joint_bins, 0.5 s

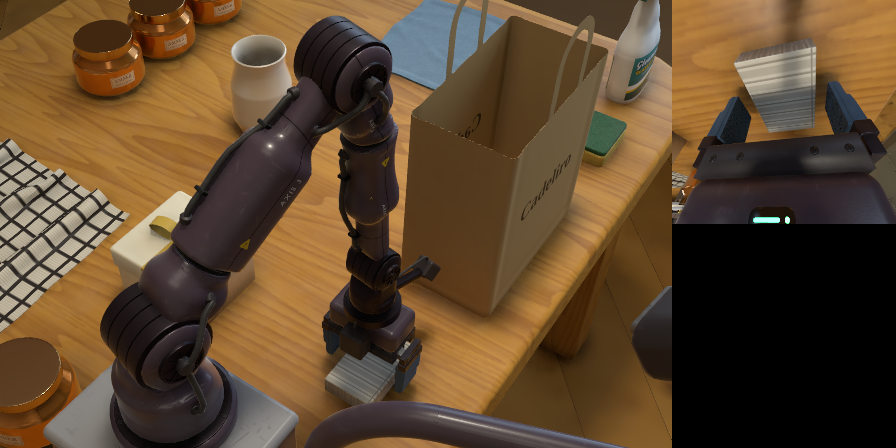R joints 15 43 0 133 -6 4 -9, 264 -70 794, 0 0 -100, 1 -100 0, 94. Camera -325 -442 1760, 56 41 -72, 58 -81 -1

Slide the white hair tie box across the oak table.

137 75 137 140 130 170 124 255
